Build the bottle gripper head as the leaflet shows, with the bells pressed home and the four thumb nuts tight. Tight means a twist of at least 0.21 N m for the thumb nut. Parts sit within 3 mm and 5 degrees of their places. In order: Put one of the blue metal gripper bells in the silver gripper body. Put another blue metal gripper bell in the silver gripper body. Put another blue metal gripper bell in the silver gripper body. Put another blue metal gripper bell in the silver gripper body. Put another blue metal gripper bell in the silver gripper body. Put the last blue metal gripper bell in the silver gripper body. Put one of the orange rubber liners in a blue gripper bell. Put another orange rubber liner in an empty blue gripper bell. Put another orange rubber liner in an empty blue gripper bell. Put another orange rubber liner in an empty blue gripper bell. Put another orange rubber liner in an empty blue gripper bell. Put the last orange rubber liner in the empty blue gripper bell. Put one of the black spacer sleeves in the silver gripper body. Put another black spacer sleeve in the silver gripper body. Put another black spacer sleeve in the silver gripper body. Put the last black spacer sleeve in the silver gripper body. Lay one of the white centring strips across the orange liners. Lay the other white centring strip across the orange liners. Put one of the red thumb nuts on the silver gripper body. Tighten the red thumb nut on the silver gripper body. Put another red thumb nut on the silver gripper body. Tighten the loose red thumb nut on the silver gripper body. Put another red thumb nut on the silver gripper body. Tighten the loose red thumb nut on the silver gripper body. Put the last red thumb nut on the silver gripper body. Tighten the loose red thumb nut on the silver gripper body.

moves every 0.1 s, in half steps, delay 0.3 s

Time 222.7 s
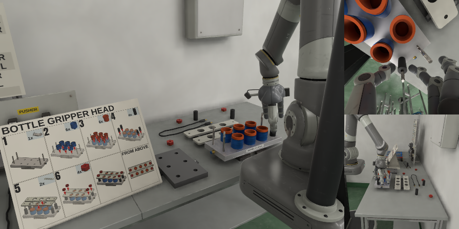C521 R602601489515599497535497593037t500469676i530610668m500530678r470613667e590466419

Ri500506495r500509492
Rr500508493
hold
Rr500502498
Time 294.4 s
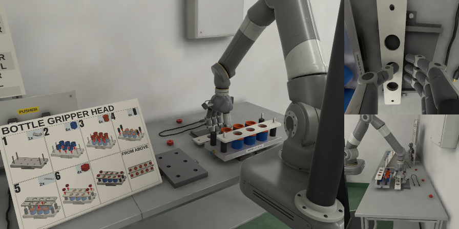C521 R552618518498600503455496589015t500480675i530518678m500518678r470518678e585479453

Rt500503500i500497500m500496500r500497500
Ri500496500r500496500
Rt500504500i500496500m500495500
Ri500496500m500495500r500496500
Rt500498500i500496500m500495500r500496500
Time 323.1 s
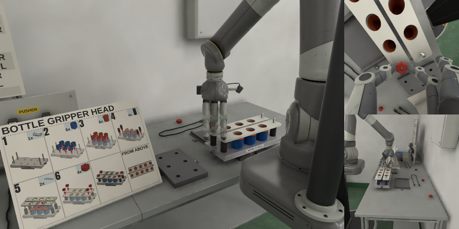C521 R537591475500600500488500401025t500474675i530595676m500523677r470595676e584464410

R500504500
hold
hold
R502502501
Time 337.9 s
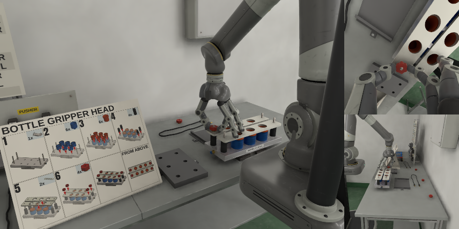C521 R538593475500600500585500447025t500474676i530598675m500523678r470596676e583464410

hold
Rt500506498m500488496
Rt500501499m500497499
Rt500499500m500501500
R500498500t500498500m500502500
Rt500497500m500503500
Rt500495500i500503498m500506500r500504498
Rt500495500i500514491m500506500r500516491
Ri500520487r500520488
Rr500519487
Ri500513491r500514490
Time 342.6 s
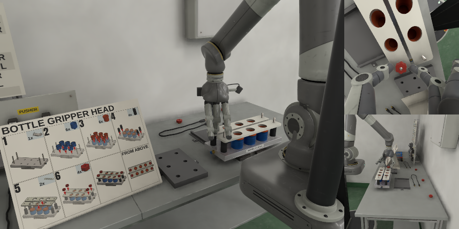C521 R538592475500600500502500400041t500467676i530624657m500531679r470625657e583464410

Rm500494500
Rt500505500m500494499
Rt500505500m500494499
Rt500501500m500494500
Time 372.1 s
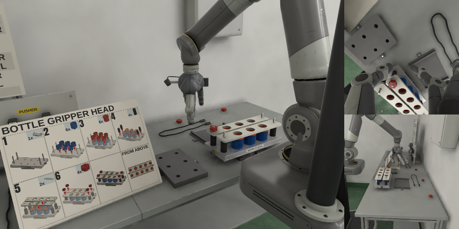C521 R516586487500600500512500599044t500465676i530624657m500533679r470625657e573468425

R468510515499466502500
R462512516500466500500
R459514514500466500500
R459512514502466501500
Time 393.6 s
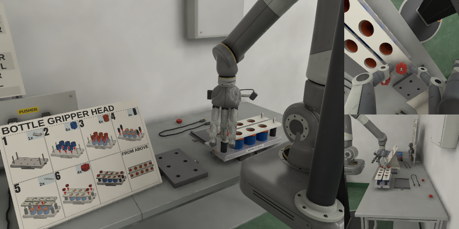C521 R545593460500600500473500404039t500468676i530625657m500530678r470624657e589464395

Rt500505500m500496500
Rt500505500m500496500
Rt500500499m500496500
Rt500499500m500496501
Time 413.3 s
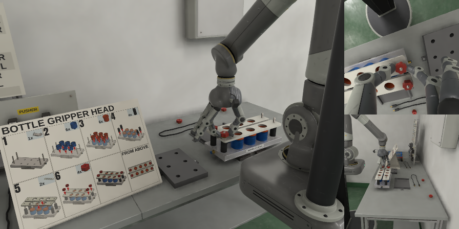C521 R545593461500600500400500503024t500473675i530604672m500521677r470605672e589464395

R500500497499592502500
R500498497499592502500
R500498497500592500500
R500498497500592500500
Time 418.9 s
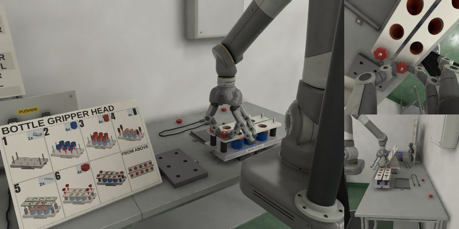C521 R545593461500600500586500449023t500475675i530599675m500522678r470605672e581465390

hold
hold
R496498502500510503500
R498498503500520503500
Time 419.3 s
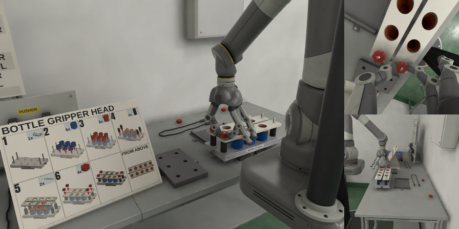C521 R545593461501600500581499441023t500475675i530599675m500522678r470605672e580465390

R499500502500522500500t500517494
R498500503500520500500
R498500503502514501500
hold
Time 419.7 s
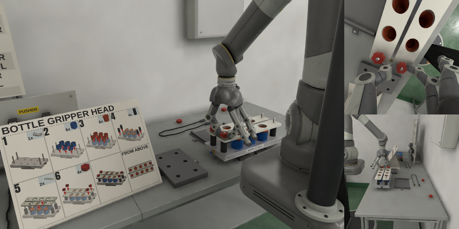C521 R545593461500600500574500433023t500475675i530599675m500522678r470605672e580465390

hold
Rt500513495m500475490
Rt500505499m500491498r500501499
Rt500499500m500501500r500501500
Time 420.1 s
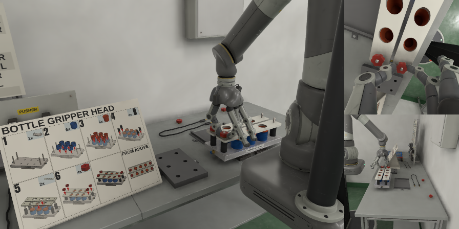C521 R545593461500600500571500429024t500475675i530599675m500522678r470605672e580465390

R499500502t500498500m500502500r500501500
R499500502500502500500t500496500m500502500
Rt500495500m500502500
Rt500495500i500512492m500505499r500509494
Ri500518488m500505499r500515489
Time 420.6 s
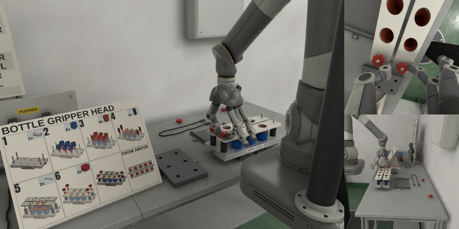C521 R545593461500600500570500429029t500474675i530599675m500526679r470605672e580465390

Rt500498501i500519487r500511492
Ri500514490m500501500r500507494
Ri500508493r500508493
Ri500504496
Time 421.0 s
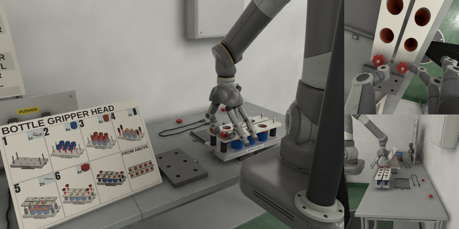C521 R545593461500600500570500428039t500468675i530616664m500531678r470616664e580465390

Ri500503497
hold
Rr500501499
Rr500501499
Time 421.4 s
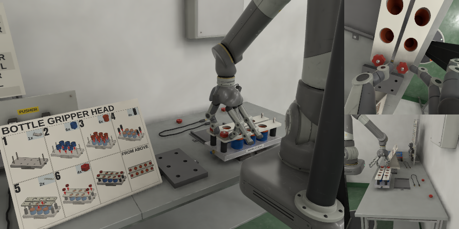C521 R545593461500600500570500428039t500468676i530620661m500531678r470623659e580465390

R500498500i500505496
R500496500
R500492500i500503497
R500488500
R499482502500496500500
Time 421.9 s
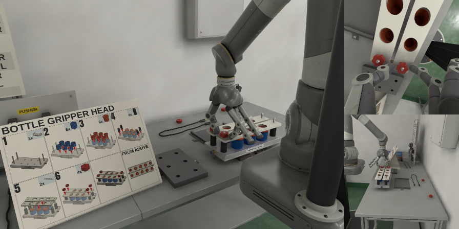C521 R545593461500600500570500428039t500468676i530623658m500531678r470624657e580465389

R499478504500490500500
R497476510500482500500
R495478516500476500500
R494478521500470500500
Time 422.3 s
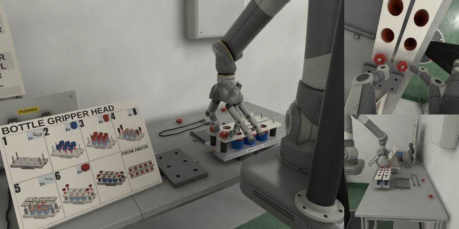C521 R544589461500600501572500430039t500468676i530625656m500531678r470624657e579465386

R491480521500466500500
R491486521498466499500
R490490523500466500500t500497500m500502501
R490496523500464500500
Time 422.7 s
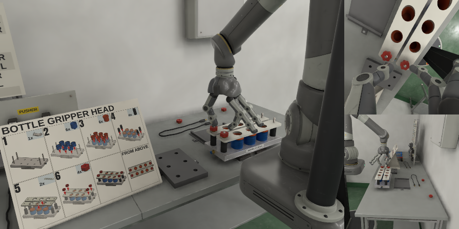C521 R543584465500600501584500446039t500468676i530625656m500531678r470625657e581465389

R490500520500464500500t500498500m500501500
R490502523500466500500
R490502523500466500500
R491504521500466500500
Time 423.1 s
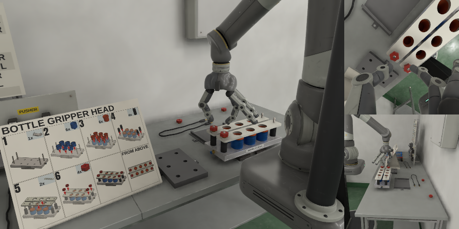C521 R541583470500600500596500471043t500466676i530625656m500532679r470625657e582464396

R491504521502466501500
R493504522502464501500
R492504524500464500500
R492504524500466500500
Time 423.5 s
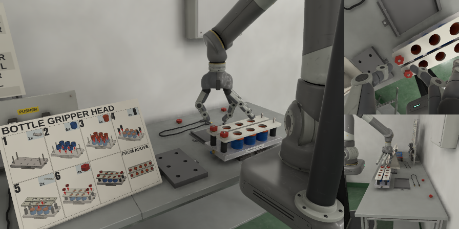C521 R539583474500600500600500497043t500466676i530625656m500532678r470625657e583464403

R489502524500466500500
R490502523500466500500
R491504521500466500500
R493502522502466501500
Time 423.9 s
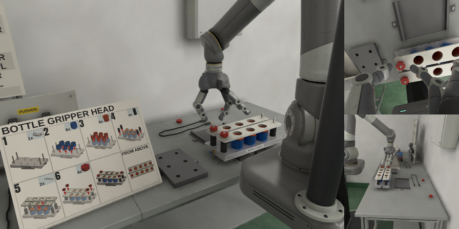C521 R537584480500600500597500525043t500466676i530625656m500532678r470625657e584465410

R493502522502466501500
R493502522500464500500
R493504522500464500500
R493502522500466500500
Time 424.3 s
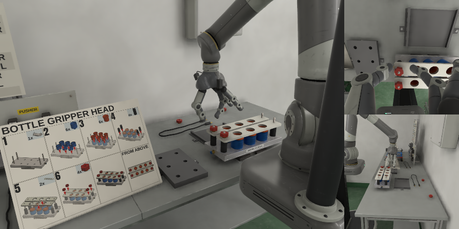C521 R535585485500600500587500550043t500466676i530625656m500532678r470625657e584465416

R494500521500466500500e508506529
R493502522500466500500
R490504525500466500500
R489504524500464500500
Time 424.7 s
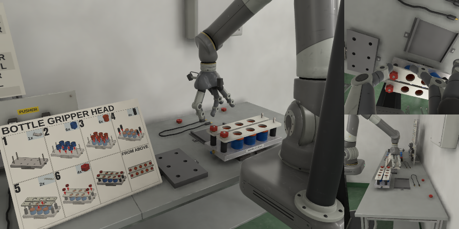C521 R533585490500600500570500571043t500466676i530625656m500532678r470625657e585467423

R492502524502464501500
R493502522502466501500
R493502522500466500500
R491504521500466500500
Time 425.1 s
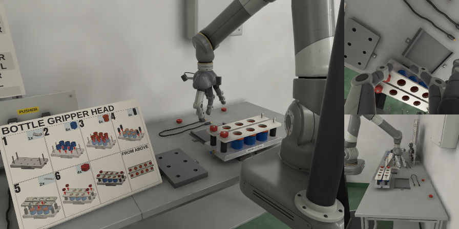C521 R531586495500600500548500588043t500466676i530625656m500532678r470625657e586468430

R492502524500466500500
R491502521500466500500
R491502521500466500500
R491504521500464500500e511512529
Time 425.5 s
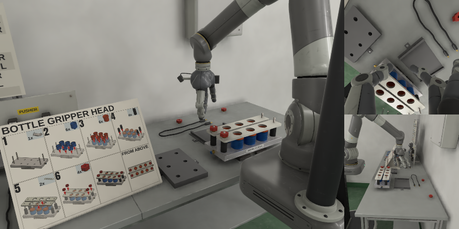C521 R530587500500600500523500597043t500466676i530625656m500532678r470625657e587471436

R491502521502464501500
R493502522502466501500
R492500524500466500500
R492502524500466500500
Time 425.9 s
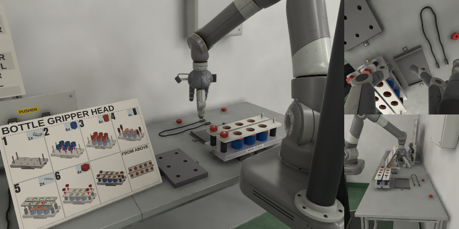C521 R528587505500600500495500600043t500466676i530625656m500532678r470625657e588473442

R493506522500466500500
R492504519500464500500
R491502521500464500500
R492502524500466500500
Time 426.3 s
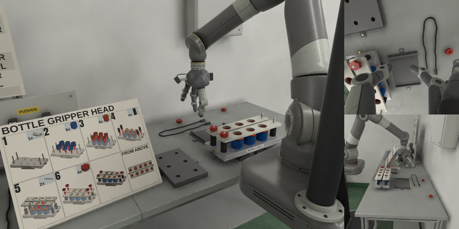C521 R526588510500600500469500595043t500466676i530625656m500532678r470625657e589476448

R492502527502466501500
R492502524500466500500e506518528
R491502521500466500500
R490504523500466500500
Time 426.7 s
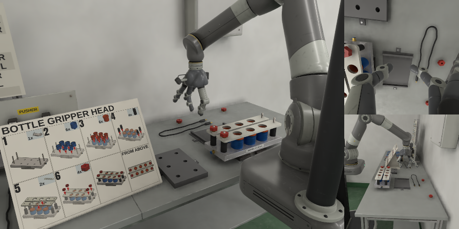C521 R524588515500600499444500583043t500466676i530625656m500532678r470625657e589480453

R491504521500464500500
R492502524502464501500
R493502522502466501500
R493502522501466498500
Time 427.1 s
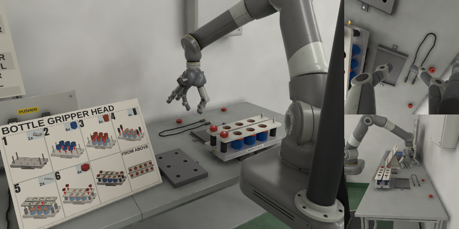C521 R522589520500600499424501565043t500466676i530625656m500532678r470625657e590484459

R493502522501466498500
R492502524500466500500
R490504525500464500500
R490510530500464500500e500528530
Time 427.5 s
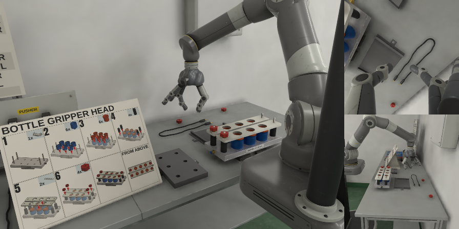C521 R520589525500600500409501542043t500466676i530625656m500532678r470625657e589487464

R489514534500466500500
R489520540502466501500
R488524539502466501500
R485524539500466500500
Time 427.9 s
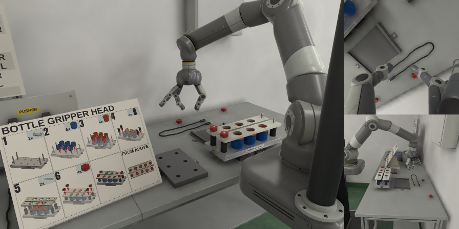C521 R518591531500600499401500516043t500466676i530625656m500532678r470625657e588493470

R482524539500466500500
R484524541502464501500
R488522541503464500500
R490520543503466500500
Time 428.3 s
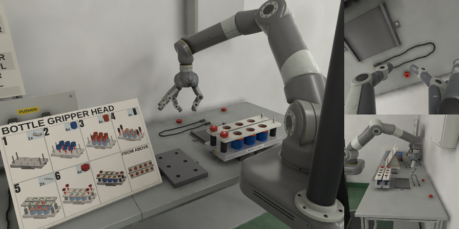C521 R515596540500600499401500489043t500466676i530625656m500532678r470625657e585502477

R485520542502466501500
R484520541500466500500
R485520536500468500500
R485524532502472501500
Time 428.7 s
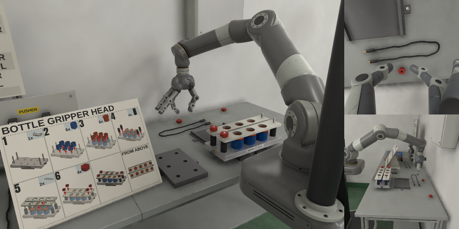C521 R512601549500600500407500462043t500466676i530625656m500532678r470625657e580510483

R489528527503476500500
R491530521503482500500
R494530518502486501500
R495528514500488500500e493530512
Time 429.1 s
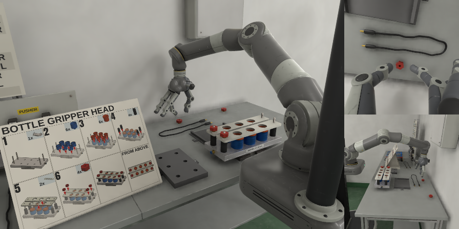C521 R509606557500600499419500442043t500466676i530625656m500532678r470625657e574519487

R496522512500490500500
R494516508502494501500
R498508503502496501500
R499502502
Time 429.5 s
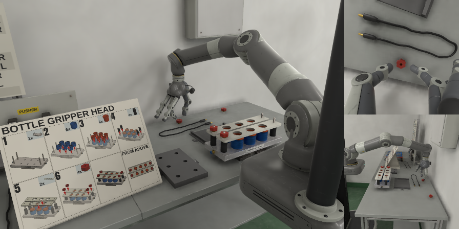C521 R507612560500600499426500433043t500466676i530625656m500532678r470625657e572525489

hold
R500500500
hold
hold
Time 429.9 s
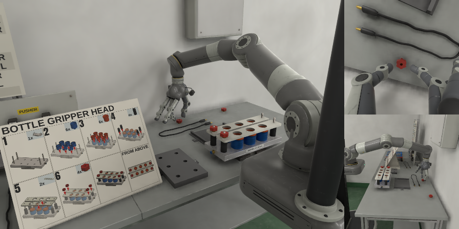C521 R506614561500600500428500431043t500466676i530625656m500532678r470625657e572526489

R501504498
R501508498
R501510498
R503514500
R504512498
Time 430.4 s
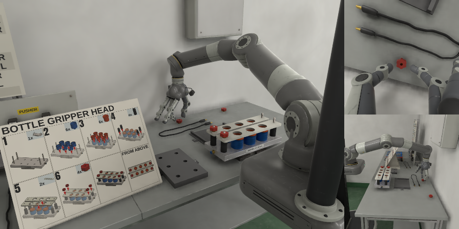C521 R507615561500600500427500431043t500466676i530625656m500532678r470625657e572526489

R503508500
hold
hold
hold
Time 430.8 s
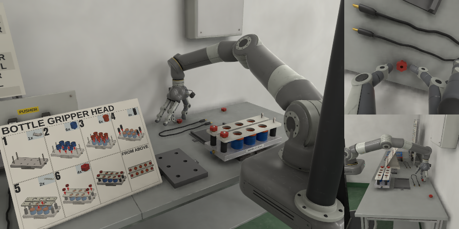C521 R507617561500600500427500431043t500466676i530625656m500532678r470625657e573526490

R501504498
R498508499
R497508500
R497508500
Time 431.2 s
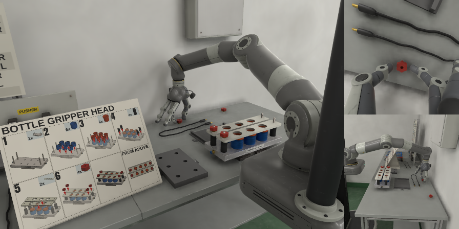C521 R507618561500600500427500431043t500466676i530625656m500532678r470625657e573527490

hold
hold
hold
hold
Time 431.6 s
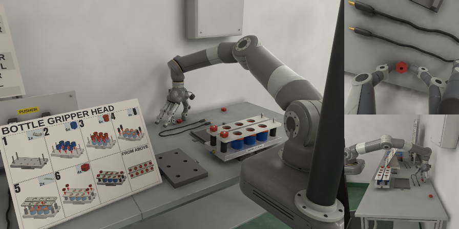C521 R507619561500600500427500431043t500466676i530625656m500532678r470625657e572527490

Rt500505500m500495500
hold
Rt500505500m500495500
Rt500505500m500495500
Rt500505500m500495500
Rt500505500m500495500
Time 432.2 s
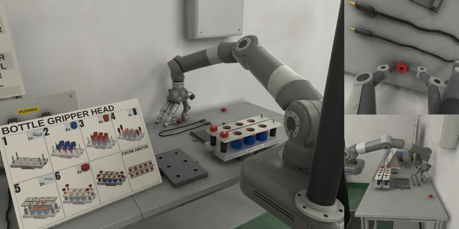C521 R507619561500600500427500431035t500469676i530625656m500527678r470625657e572527490

Rt500506500m500495500
R498502499t500503499i500499501m500496499r500499501
Rt500507497i500494506m500489496r500494505
Rt500511496i500493506m500482493r500493506
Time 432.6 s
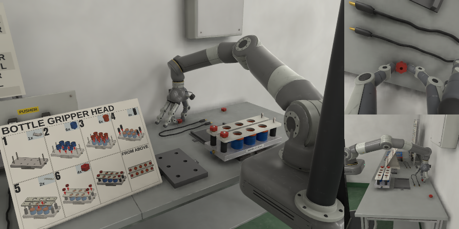C521 R507619561500600500427500431028t500473676i530625656m500524679r470625657e572527490

Ri500493506r500492506
Rt500512496i500492506m500482493r500492506
Rt500510497i500492506m500485495r500492506
Rt500511496i500492506m500483494r500492505
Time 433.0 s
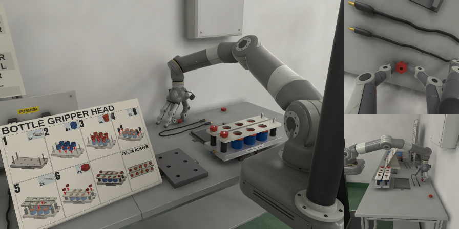C521 R507619561500600500427500431025t500474676i530619662m500523678r470618662e572527490

Rt500510497i500492505m500485495r500492505
Rt500509497i500492505m500486495r500492505e503508502
Rt500508498i500494504m500488496r500492505e509516507
Rt500507498i500493504m500489497r500492504e514520511
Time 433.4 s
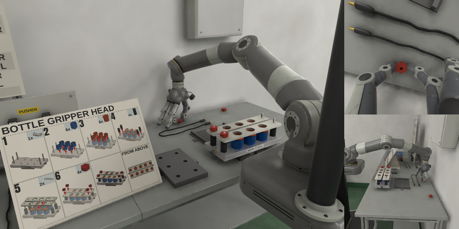C521 R507619561500600500427500431025t500474675i530609669m500523678r470608669e572527490

Rt500508498i500496502m500487496r500493503e516520512
Rt500509497i500499501m500485495r500495502e514522511
Rt500508498i500498501m500487496r500496502e513522510
R500500500t500507498i500499500m500489496
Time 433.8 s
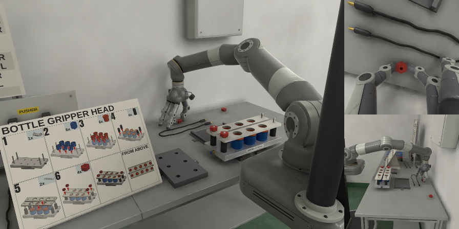C521 R507619561500600500427500431026t500474676i530601674m500523678r470598675e575531492

R500496500t500508498i500502499m500487496
R500492500t500505499i500499500m500492498
R501488498i500499500r500502499
R505480496i500501499
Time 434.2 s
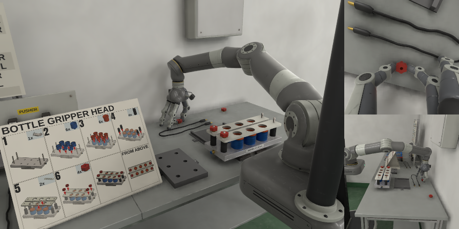C521 R507619561500600500427500431026t500474676i530601674m500523678r470594676e577533493

R506472495i500499500r500503499
R512464491
R515456487
R522448482e529466489
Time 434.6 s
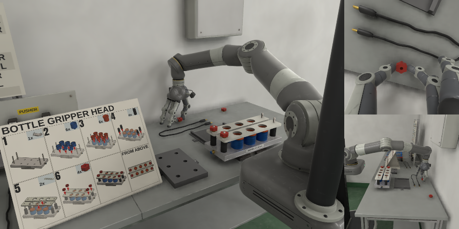C521 R508615560500600500427500431026t500473676i530601674m500523678r470596676e578530492

R528448474498498499500
R538452464
R547456456500496500500t500507498i500498501m500490497r500499500
R564462451500494500500t500508498i500497501m500488496r500498500e576450473
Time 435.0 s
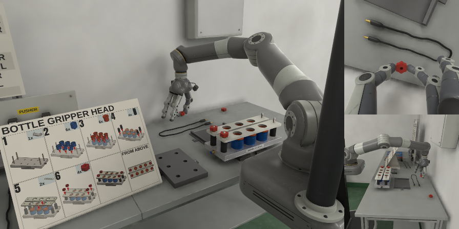C521 R512604556500600500428500431026t500473676i530599675m500523678r470598675e584523489

R574466446498492499500t500509497m500486495
R576466445497492500500t500510497i500498501m500484494r500499500
R574462444497492500500t500511496m500483493e576454455
R576460445498492499500m500482493
